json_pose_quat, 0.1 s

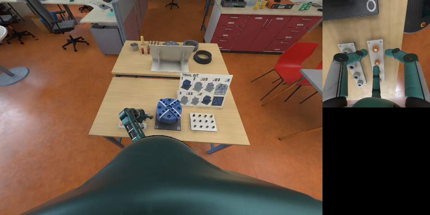R 456 116 84, 0 0 -100, -71 71 0, 49, tips 0 -33 153, 29 17 152, -29 17 152. Camera 98 -6 865, 53 -5 -85, -9 -100 0
{"arm": {"position": [0.456, 0.116, 0.084], "rotation": [0.001, 0.382, -0.924, 0.002], "gripper": 0.049, "thumb": [0.000, -0.033, 0.153], "index": [0.029, 0.017, 0.152], "middle": [-0.029, 0.017, 0.152]}}

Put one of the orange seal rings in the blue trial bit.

{"arm": {"position": [0.456, 0.116, 0.072], "gripper": 0.050}}
